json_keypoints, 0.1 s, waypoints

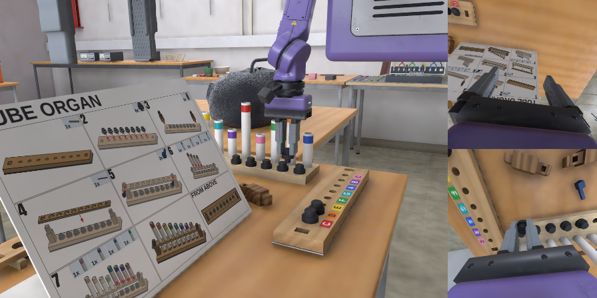R 325 -175 95, 0 0 -100, 100 7 0, 19. L 301 330 327, 0 0 -100, 0 100 0, 94. Base. Camera -26 603 330, 54 -80 -27, -83 -55 -2
{"right": {"points": [324.8, -174.6, 214.7, 305.7, -176.5, 94.6, 344.6, -173.8, 94.7]}, "left": {"points": [301.5, 329.8, 446.7, 301.1, 386.6, 326.5, 301.1, 272.6, 326.8]}, "base": [0.0, 0.0, 0.000]}

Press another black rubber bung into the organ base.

{"right": {"points": [257.5, -132.9, 211.7, 247.5, -134.0, 91.7, 267.5, -132.6, 91.8]}, "left": {"points": [301.3, 329.6, 446.7, 301.3, 386.7, 326.8, 301.3, 272.7, 326.7]}}
